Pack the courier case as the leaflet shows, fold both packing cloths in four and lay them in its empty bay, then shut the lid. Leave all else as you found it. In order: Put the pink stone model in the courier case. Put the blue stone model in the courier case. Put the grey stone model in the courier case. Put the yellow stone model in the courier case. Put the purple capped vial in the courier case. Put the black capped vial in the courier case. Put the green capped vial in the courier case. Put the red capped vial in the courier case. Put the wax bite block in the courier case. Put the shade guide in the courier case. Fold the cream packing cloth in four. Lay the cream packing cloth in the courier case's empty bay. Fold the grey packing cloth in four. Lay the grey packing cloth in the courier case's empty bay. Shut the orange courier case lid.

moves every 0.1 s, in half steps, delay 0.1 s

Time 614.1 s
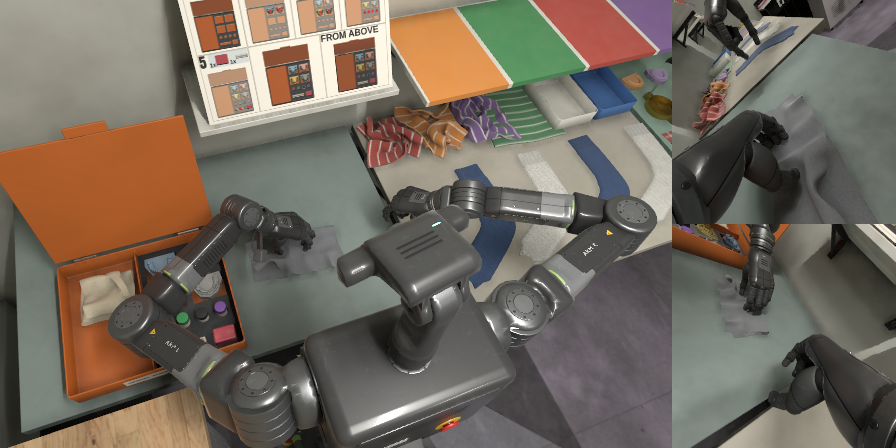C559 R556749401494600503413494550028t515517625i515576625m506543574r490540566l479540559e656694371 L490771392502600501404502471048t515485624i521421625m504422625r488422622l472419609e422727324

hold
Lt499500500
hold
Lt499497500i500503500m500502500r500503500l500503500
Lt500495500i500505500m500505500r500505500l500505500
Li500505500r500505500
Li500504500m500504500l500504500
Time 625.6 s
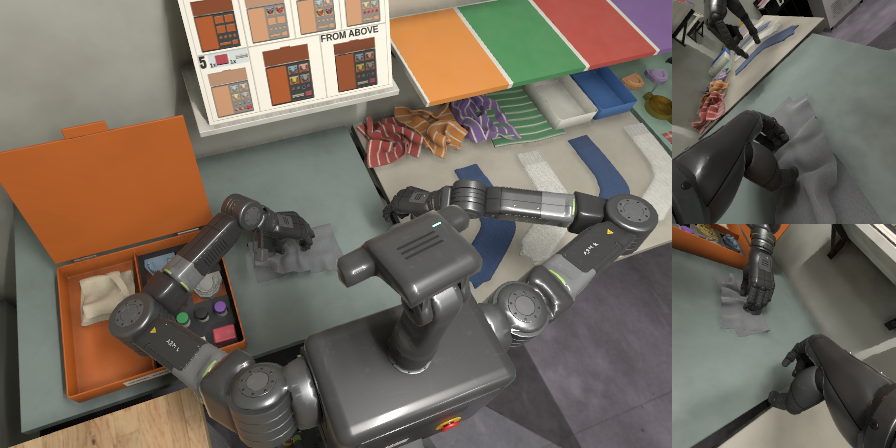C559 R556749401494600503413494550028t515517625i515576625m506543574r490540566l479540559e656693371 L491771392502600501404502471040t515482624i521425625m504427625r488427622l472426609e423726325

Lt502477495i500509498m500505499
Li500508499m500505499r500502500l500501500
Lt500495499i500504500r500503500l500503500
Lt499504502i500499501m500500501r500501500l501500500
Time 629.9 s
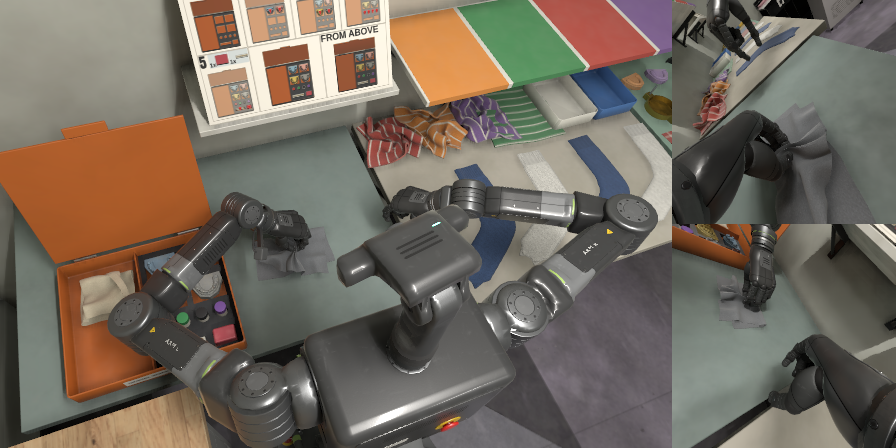C559 R556749401494600503413494550028t515517625i515576625m506543574r490540566l479540559e656693371 L491770392502600501404502471001t516458621i520443624m504442624r488444622l472442610e422726325

L500484502i500505499m500502500r500501500l500501500
L498484502t500494498r500502500l500502500
L496484504m500502500
L495486508t500493498i500506498m500502499r500502500l500502500
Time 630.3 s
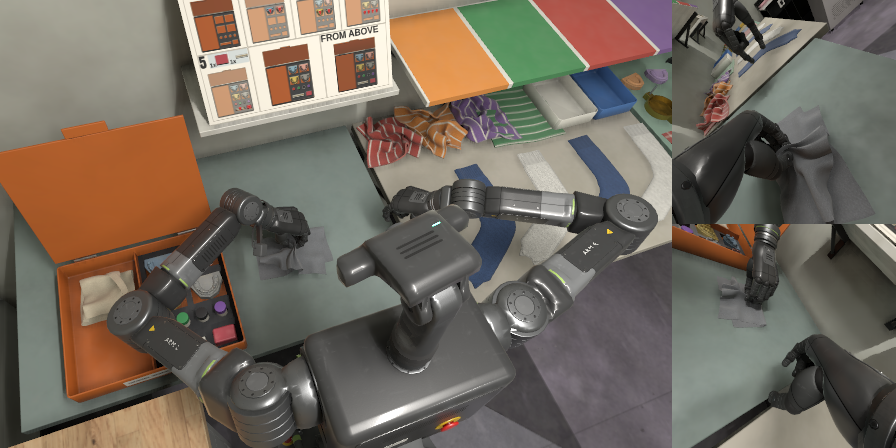C559 R556749401494600503413494550028t515517625i515576625m506543574r490540566l479540559e656693371 L490767393502600501404502471000t516459622i521443625m504443624r488445622l472443610e422724325

L495484512m500502499
L493484518m500502499
L491484521i499507498r500501500
L491484521
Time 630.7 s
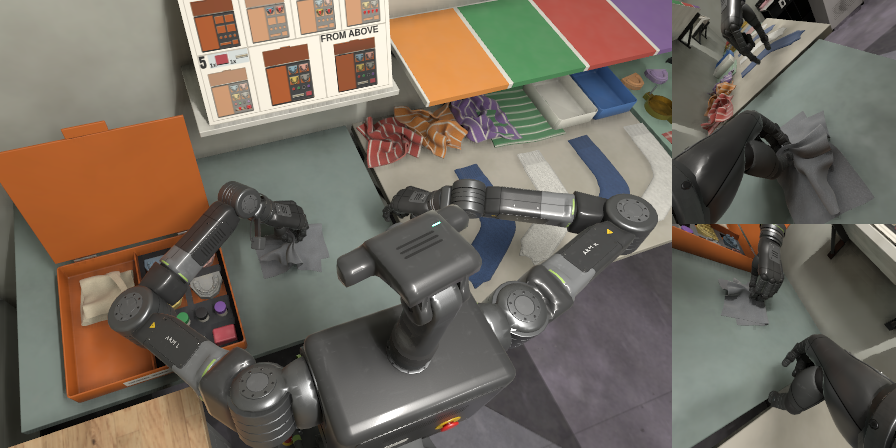C559 R556749401494600503413494550028t515517625i515576625m506543574r490540566l479540559e656693371 L489764396502600501404502471000t516458622i521443625m504444624r488447622l472445610e423723327

L491482521m500502500l500501500
L491484517t500492497
L495490510r500501500
Lm500502499
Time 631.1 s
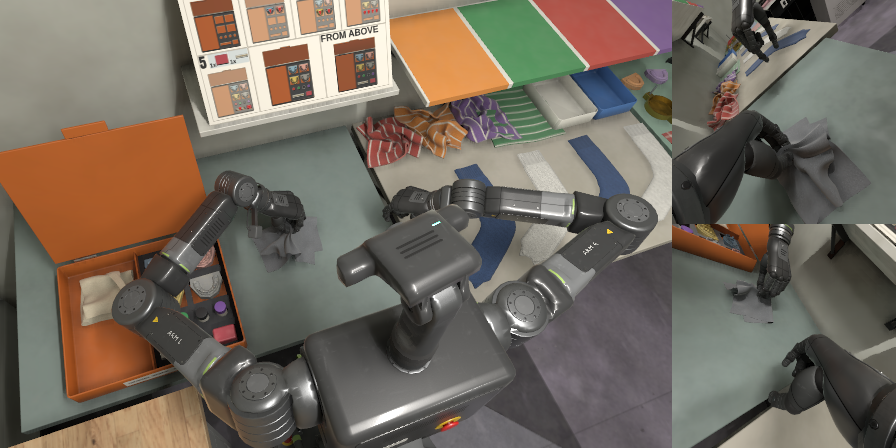C559 R556749401494600503413494550028t515517625i515576625m506543574r490540566l479540559e656693371 L487761400502600501404502471000t516458622i521443625m504445624r488448622l472446610e424722330

Li500508497
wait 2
L498498498
hold
L498504496
L500512494
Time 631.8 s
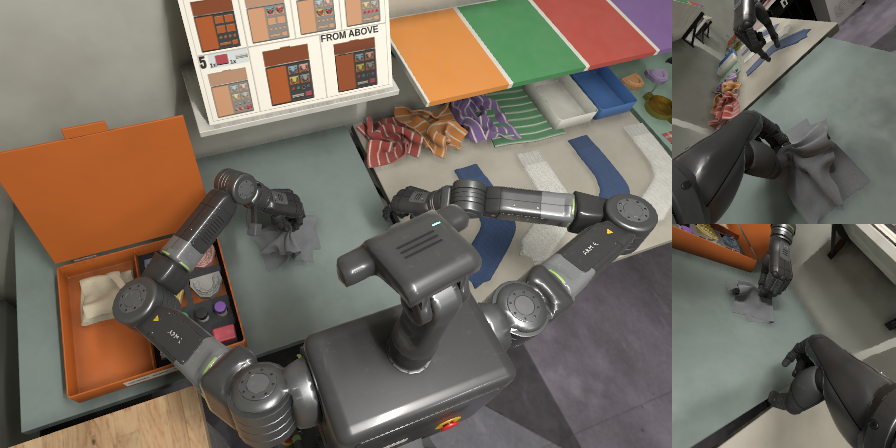C559 R556749401494600503413494550028t515517625i515576625m506543574r490540566l479540559e656693371 L487760401502600501404502471000t516459623i521443625m504445624r488448622l472446610e425721331

L500516494
L500516494
L500516494
L500514494
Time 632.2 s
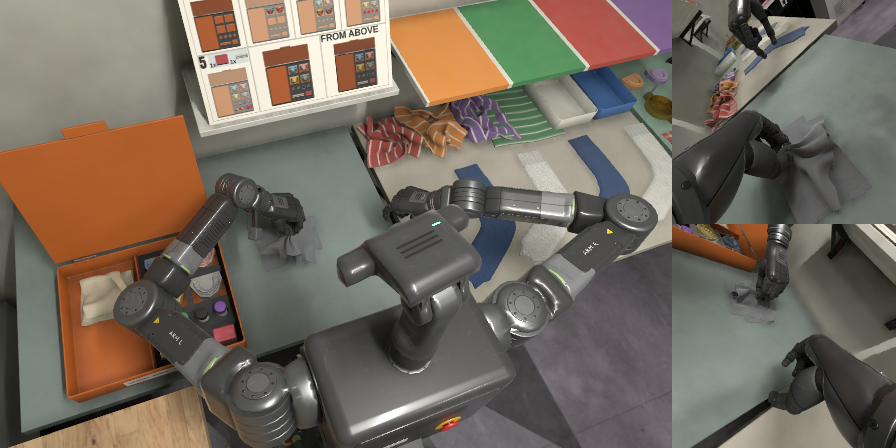C559 R556749401494600503413494550028t515517625i515576625m506543574r490540566l479540559e656693371 L487764400502600501404502471000t516459623i521443625m504445624r488448622l472446610e425723330

L501514492
L501514492
L498516494
L498516494
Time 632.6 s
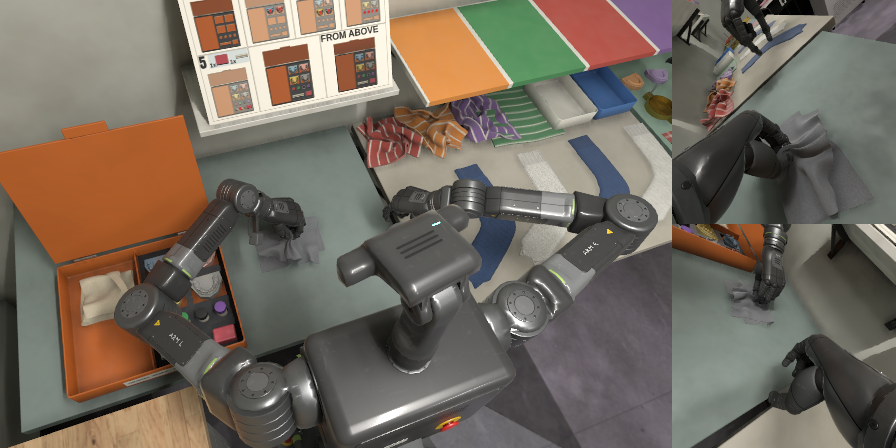C559 R556749401494600503413494550028t515517625i515576625m506543574r490540566l479540559e656693371 L488767399502600501404502471000t516459623i521443625m504445624r488448622l472446610e425725329

L500516494
L502514496
L500510496
hold
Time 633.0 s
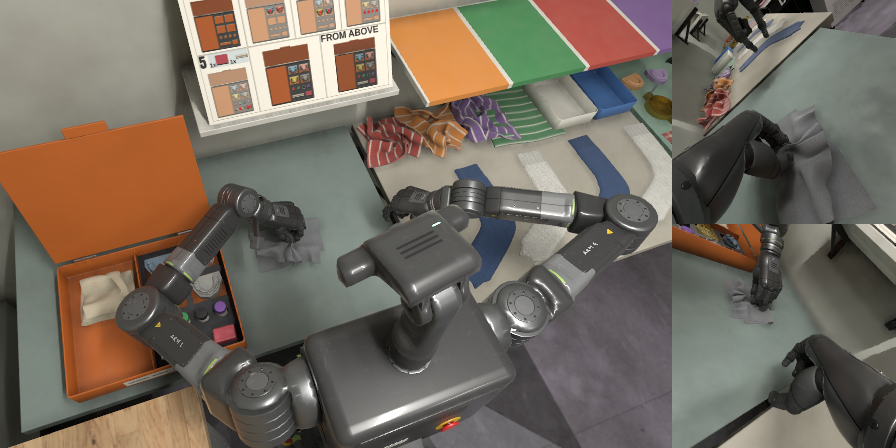C559 R556749401494600503413494550028t515517625i515576625m506543574r490540566l479540559e656693371 L488770399502600501404502471000t516459623i521443625m504445624r488448622l472446610e425726328

L498504498
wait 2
Lt500496498i500504498m500499500r500497500l500497500
Lt499506501i500497500m500493501r500491500l500494500
Lt499513502i500491500m500489501r500489500l500488500
Lt499515502i500490501m500489501r500487500l500491500
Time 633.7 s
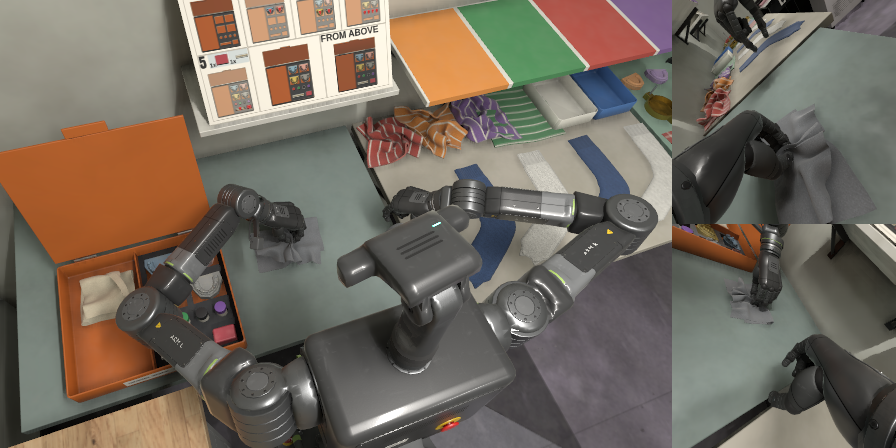C559 R556749401494600503413494550028t515517625i515576625m506543574r490540566l479540559e656693371 L488771399502600501404502471001t516459622i521443625m504443624r488446622l472444610e425726328

Lt499514502i500490501l500493500
Lt499507500m500498500l500495500
Lt500502500i500496500
Lt500499500i500497500
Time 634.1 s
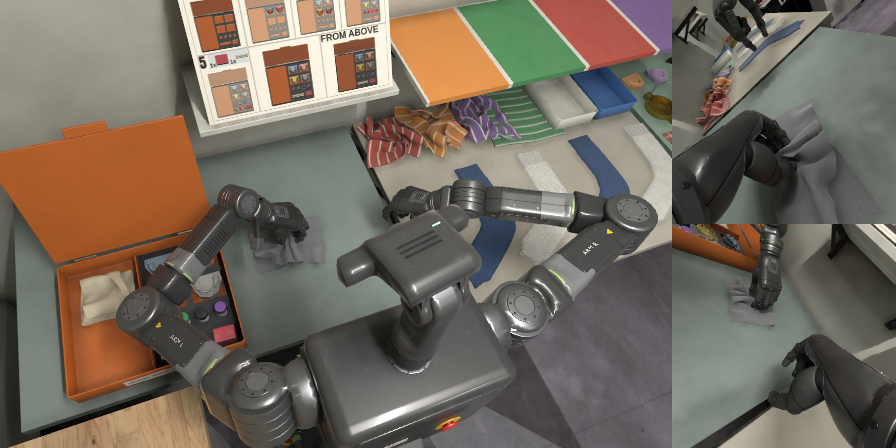C559 R556749401494600503413494550028t515517625i515576625m506543574r490540566l479540559e656693371 L488771399502600501404502471026t515475625i521433625m504433625r488433622l472433610e425727328

Li500498500
Li500498500r500501500
Lt500493499i500503500m500502500r500505500l500504500
Lt501488497i500506499m500503499
Lt501485496i500508498m500504499
